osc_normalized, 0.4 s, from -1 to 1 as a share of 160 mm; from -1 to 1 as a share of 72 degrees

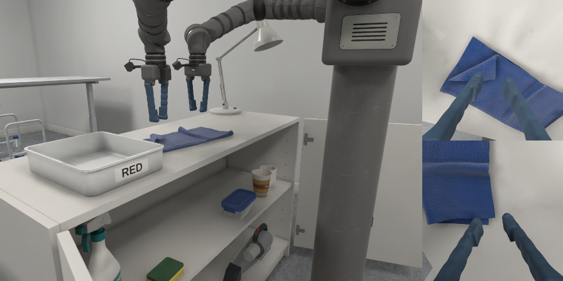R 534 -122 870, 0 0 -100, 95 -31 0, 35. L 585 79 867, 0 0 -100, -4 -100 0, 34. Camera 84 878 1035, 36 -90 -26, -93 -37 0

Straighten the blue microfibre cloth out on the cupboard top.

[-0.004, 0.000, -0.003, -0.003, 0.000, -0.002, 0.44, 0.000, 0.000, 0.000, 0.000, 0.000, 0.000, 0.45]
